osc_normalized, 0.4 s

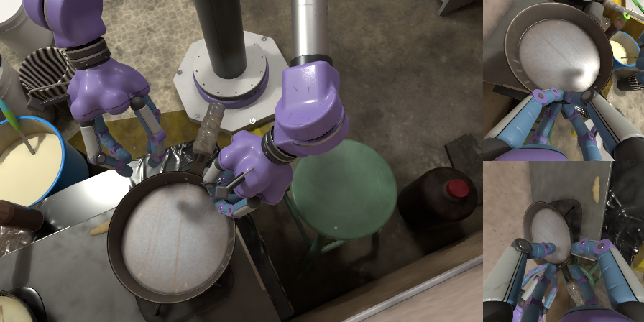R 632 -211 825, 60 4 -80, -67 56 -48, 49, tips 0 -34 179, 34 0 179, 0 34 179, -34 0 179. L 723 -79 756, 12 -60 -79, -25 -79 56, 4, tips 0 9 178, 10 0 179, -1 -15 175, -12 -5 175. Camera 889 -21 1411, -33 -1 -94, 20 98 -8

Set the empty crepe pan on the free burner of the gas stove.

[0.084, 0.010, -0.227, 0.012, -0.007, -0.001, 0.49, 0.000, 0.000, 0.000, 0.000, 0.000, 0.000, 0.000, 0.000, 0.000, 0.000, 0.000, 0.000, 0.000, 0.000, 0.000, 0.000, 0.000, 0.000, 1.00, 0.000, 0.000, 0.000, 0.000, 0.000, 0.000, 0.000, 0.000, 0.000, 0.000, 0.000, 0.000]
